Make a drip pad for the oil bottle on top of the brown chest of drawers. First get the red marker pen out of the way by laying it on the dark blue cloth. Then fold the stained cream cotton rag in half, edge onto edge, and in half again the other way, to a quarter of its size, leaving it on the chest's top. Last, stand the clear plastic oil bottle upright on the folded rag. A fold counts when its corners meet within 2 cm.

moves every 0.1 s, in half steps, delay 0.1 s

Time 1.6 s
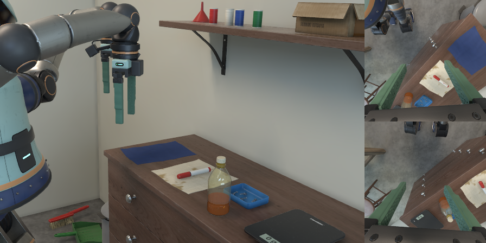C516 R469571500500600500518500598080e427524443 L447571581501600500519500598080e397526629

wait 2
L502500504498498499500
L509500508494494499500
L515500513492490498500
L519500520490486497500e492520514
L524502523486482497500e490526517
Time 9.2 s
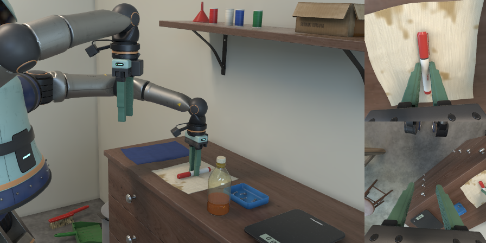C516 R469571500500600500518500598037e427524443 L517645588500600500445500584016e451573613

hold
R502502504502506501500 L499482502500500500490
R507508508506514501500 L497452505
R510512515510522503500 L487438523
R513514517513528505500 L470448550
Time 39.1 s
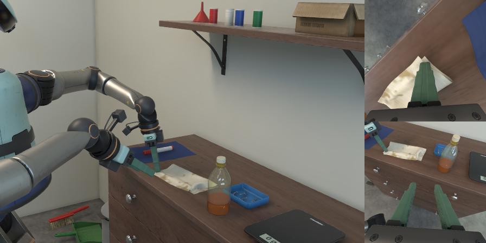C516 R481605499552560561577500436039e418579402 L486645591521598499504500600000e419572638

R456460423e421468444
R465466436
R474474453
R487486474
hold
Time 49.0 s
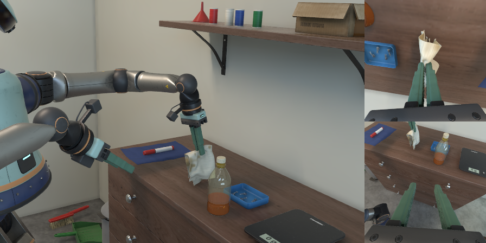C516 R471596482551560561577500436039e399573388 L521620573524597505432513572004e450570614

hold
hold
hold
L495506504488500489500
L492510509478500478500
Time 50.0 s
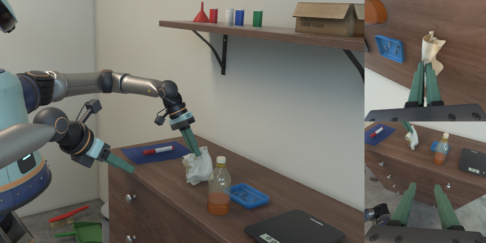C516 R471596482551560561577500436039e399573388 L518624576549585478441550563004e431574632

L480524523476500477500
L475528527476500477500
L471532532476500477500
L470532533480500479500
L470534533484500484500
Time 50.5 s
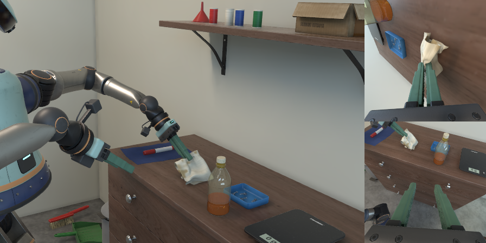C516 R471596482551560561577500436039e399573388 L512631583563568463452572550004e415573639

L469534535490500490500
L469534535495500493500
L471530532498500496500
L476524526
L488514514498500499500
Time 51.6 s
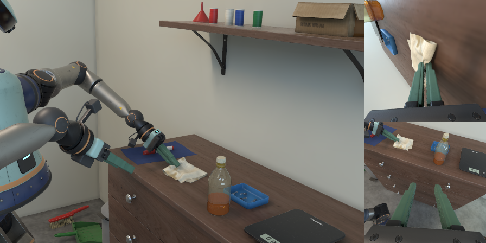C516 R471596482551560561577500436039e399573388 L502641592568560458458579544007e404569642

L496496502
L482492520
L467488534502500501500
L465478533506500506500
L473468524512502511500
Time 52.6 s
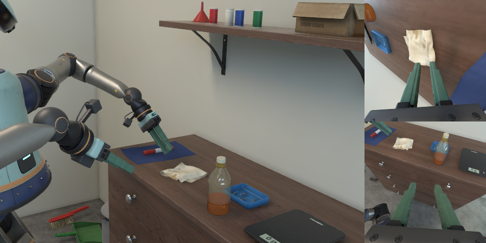C516 R471596481551560561577500436039e399573388 L494629600556577470446562557019e396562643

L496456502524500523500
L496462502520500521500
L497468501517500519500
L497482501510500510500
hold
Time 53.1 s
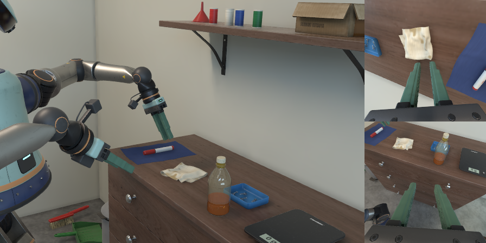C516 R471596482551560561577500436039e399573388 L494617601540591488436537568019e407567642

hold
hold
L501510482510496499540
L503516463521492496540
L507520451529490493539
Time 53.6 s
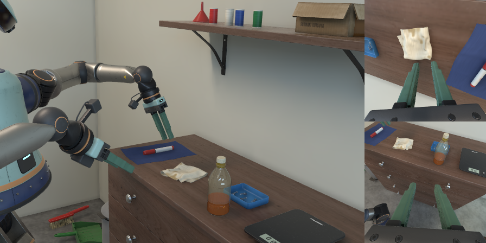C516 R471596482551560561577500436039e399573388 L494618599540591494435533568029e408568641

L506524448532488493500
L507526447533486491500
L506524448533486491500
L507526447534488492500e590548434
L507532442534488492500e589548419
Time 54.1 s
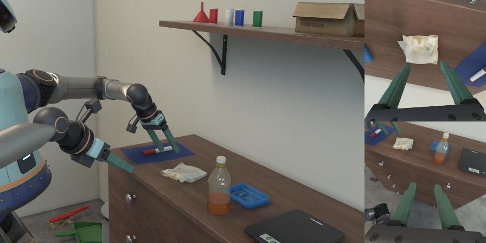C516 R471596482551560561577500436039e399573388 L496624585546585526429518568064e428580632

L508538438533486491500e586536409
L508544433533486491500e585516399
L509546431533488491500e581500389
L508546433532488493500e573482383
L505540446526490494500e556476394
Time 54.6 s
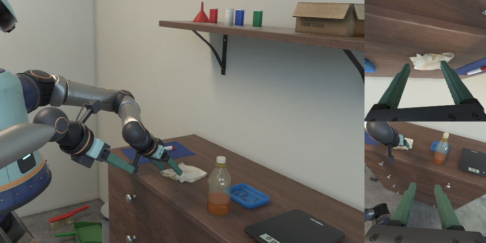C516 R471596481551560561577500436039e399572388 L498635567548568556421504562064e452587607

L505528464519494495500e535478418
L502516480509498496500
hold
L498502499499500502500
hold
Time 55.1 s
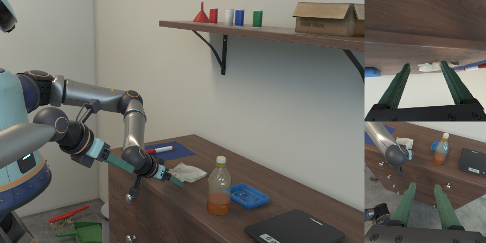C516 R471596481551560561577500436039e399572388 L499640560548558566419500559064e461584588

L501500503499500502461
L506500517500504500500e499480518
L513498530500510500500e498466529
L514496536497512501500e495464534
L515498538497510501500e492462539
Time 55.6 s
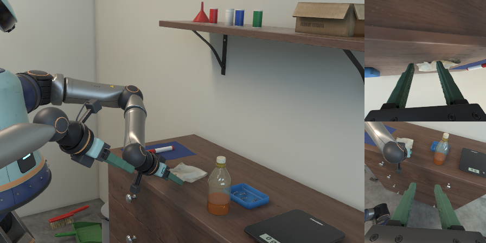C516 R471596481551560561577500436039e399572388 L501640564550559563422500562042e461580591

L517502539500510500500e492466530
L518506538500510500500e491468527
L516512529
L514518520
L508514509
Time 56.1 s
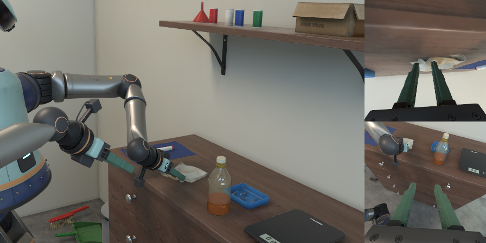C516 R471596482551560561577500436039e399572388 L505642574555559559426500568025e458572600

hold
L500500500
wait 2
L500504500
L500506500
L500506500
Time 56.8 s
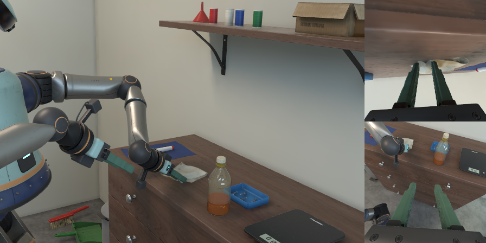C516 R471596481551560561577500436039e399572388 L506644574555559559426500568025e458573600

L500500500
hold
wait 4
L501500498500500500490
L501500498500500500490
L501500498500500500490
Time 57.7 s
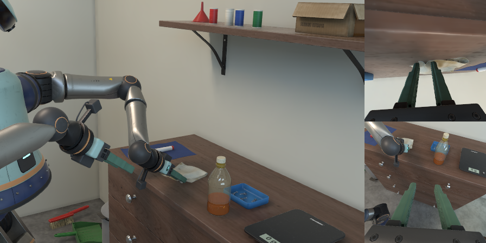C516 R471596481551560561577500436039e399572388 L506643574555559559426500568015e458573600

L503500499500500500493
L504502498500500500493
hold
L501500498500500500495
hold
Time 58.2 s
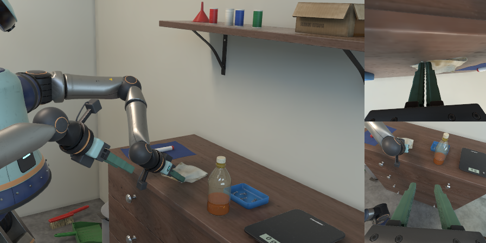C516 R471596481551560561577500436039e399572388 L507643574555559559426500568002e459573599

hold
L503488502
L509474505
L510470506
L510474503
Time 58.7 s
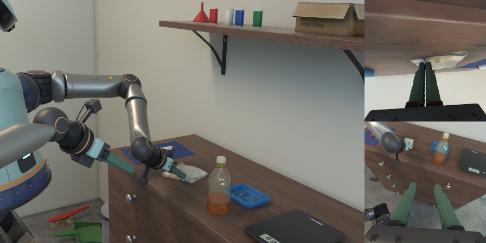C516 R471596482551560561577500436039e399572388 L508640574555559559426500568002e458572600

L506484501
L502494501500500500500
hold
hold
R503502506 L500484500493490496500
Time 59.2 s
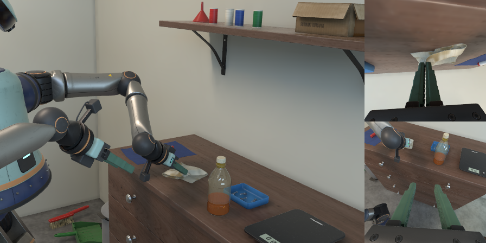C516 R471596482551560561577500436039e399572388 L509637575555559559426500568002e458570601

R507504513501500498500 L503468499486480492500
R507504516 L504462500483476493500
R507504516503500499500 L504460500483474490500
R506504517503500499500 L504458500481472489500
R508504518501500498500 L504458500481472489500
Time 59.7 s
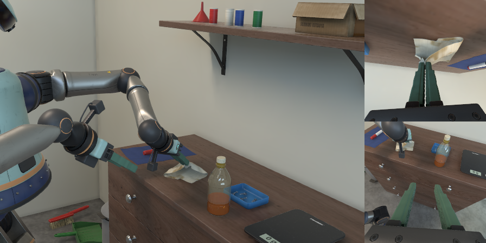C516 R473597486552559562577500436039e402573390 L510627575546565561414516549002e457566602

R508504518501500498500 L504458500483472490500
R509506517503500499500 L504458500483474490500
R509506517 L505458498484474488500e499474497
R507504520502500497500 L505458498482472487500e498464495
R510506524502500497500 L506456497481472489500e498464496
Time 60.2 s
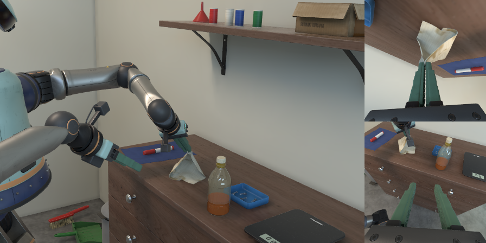C516 R475598490552558563577500436039e406575392 L511616575539570560408530524002e457562603

R513508530 L506456497480472491500e497466498
R517508535503500499500 L506458497483474490500e496464495
R519510540504500498500 L507456495483474490500e494464494
R519510543 L507456495481474489500e494468494
R520512546502500497500 L509454496481472489500e494470494
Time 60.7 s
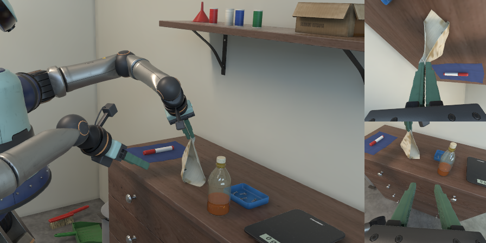C516 R479600500553555565577500436039e414577397 L513604574531577555409541494002e456553601

R520512546504500498500 L509456496483472490500e495470493
R521512544504500498500 L509456496483474490500e496478495
R519510543502500497500 L509458496481474489500e496482495
R518510545502500497500 L509458496481472489500e494476494
R520510546504500498500 L510454494484474488500e493472492
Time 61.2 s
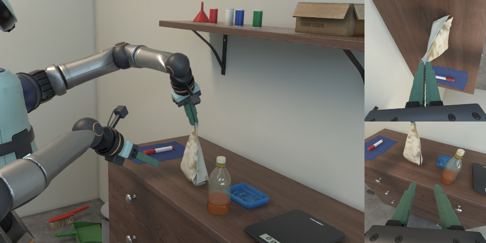C516 R485604512554552566577500436039e423582407 L515592573525584548419545463002e454546600

R521512544504500498500 L510454494484474488500e493476492
R521512544504500498500 L509456496481472489500e495482493
R520510546504500498500 L509456496481472489500
R519510543502500497500 L509458496483476490500
R519510540502500497500 L509460496484476491500
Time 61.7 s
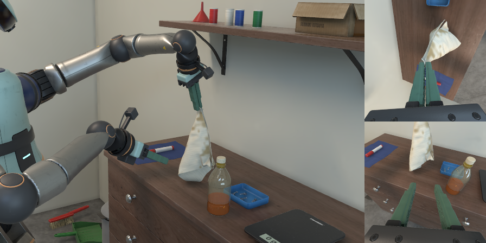C516 R491607526555549568577500437039e431587420 L518579572523590538438544435002e453539597

R514510533 L506468497486480492500
R510506524503500499500 L504476498490486494500
R507502513 L503488499495492497500
R502500504 L501496498
hold
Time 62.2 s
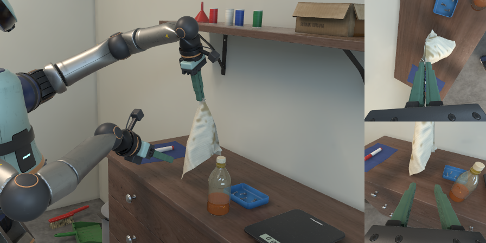C516 R494608532556547568577500437039e433589425 L519573571523591533448540425002e452537596

L500500500
hold
hold
hold
hold
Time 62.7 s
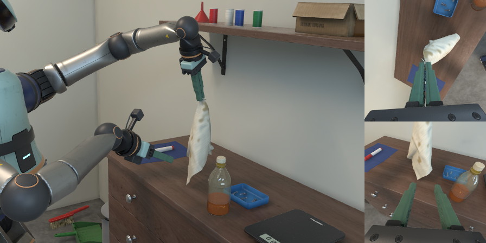C516 R493608532556547568577500437039e433589425 L519573571523591533448541425002e452537596

hold
hold
hold
hold
hold
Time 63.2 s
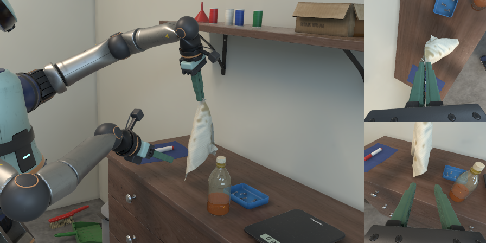C516 R493608532556547568577500437039e433589425 L519573571523591533448541425002e452537596

hold
hold
hold
hold
hold
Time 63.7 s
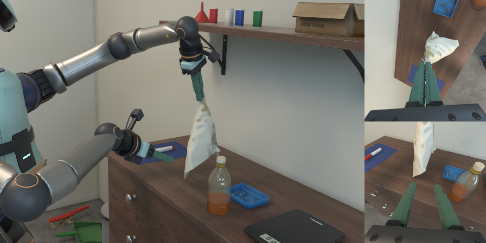C516 R493608532556547568577500437039e433589425 L519573571523591533448541425002e452537596

hold
hold
hold
hold
hold
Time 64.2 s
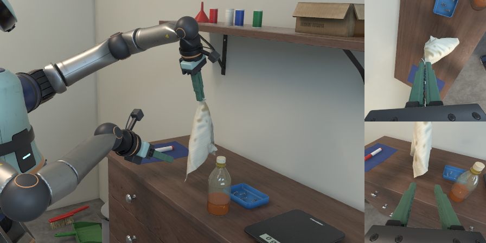C516 R493608532556547568577500437039e433589425 L519573571523591533448541425002e452537596

hold
hold
hold
hold
hold
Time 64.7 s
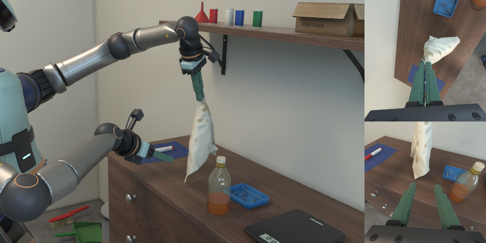C516 R493608532556547568577500437039e433589425 L519573571523591533448541425002e452537596

hold
hold
hold
hold
hold
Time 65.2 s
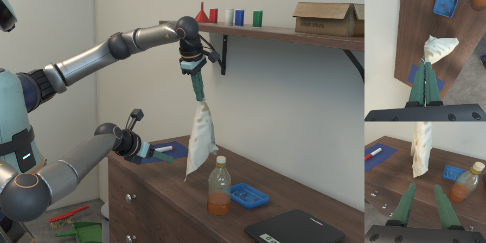C516 R493608532556547568577500437039e433589425 L519573571523591533448541425002e452537596

hold
hold
hold
hold
hold
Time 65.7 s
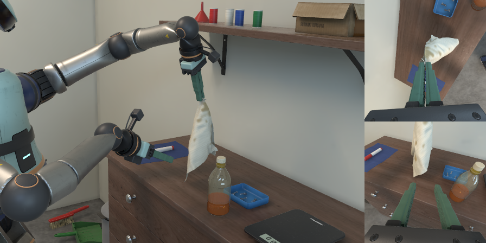C516 R493608532556547568577500437039e433589425 L519573571523591533448541425002e452537596

hold
hold
hold
hold
hold
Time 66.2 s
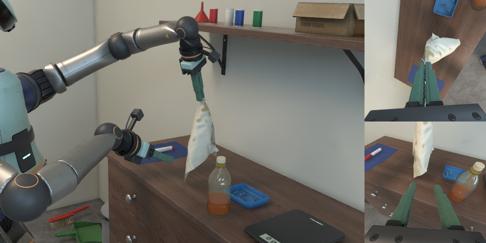C516 R493608532556547568577500437039e433589425 L519573571523591533448541425002e452537596

hold
hold
hold
hold
hold
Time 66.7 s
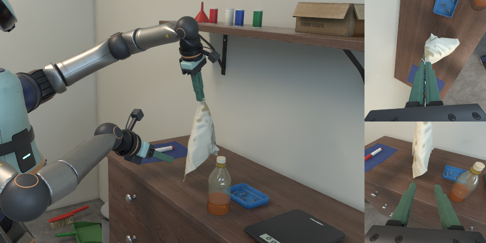C516 R493608532556547568577500437039e433589425 L519573571523591533448541425002e452537596

hold
hold
hold
hold
hold
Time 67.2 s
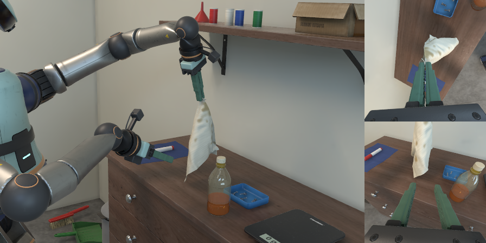C516 R493608532556547568577500437039e433589425 L519573571523591533448541425002e452537596

hold
hold
hold
L500500500501512503500
L500500500502524504500
L500500500502530504500
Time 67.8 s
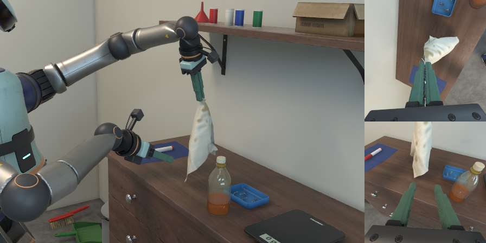C516 R493608532556547568577500437039e433589425 L519573571524591533443540429002e452537596

Re501492498 L502500501504532505500
L502500501504534505500
L500500500504534505500
L500500500504534505500
L500500500503534506500
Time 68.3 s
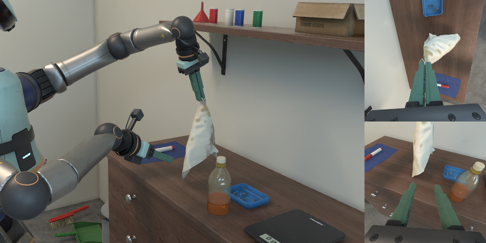C516 R493608532556547568577500437039e433588425 L519573571530591528420540454002e450538601

L500500500503534506500
L500502500502534504500
L500502500502534504500
L501500503503534506500
L500500500503534506500
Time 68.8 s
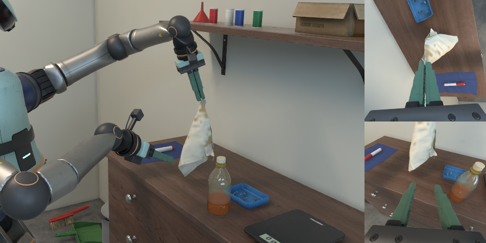C516 R493608532556547568577500437039e433588425 L519574571532592521408536484002e449540605

L501502498504534505500
L500502500504534505500
L500500500504534505500
L500500500504534505500
L500500500504534505500
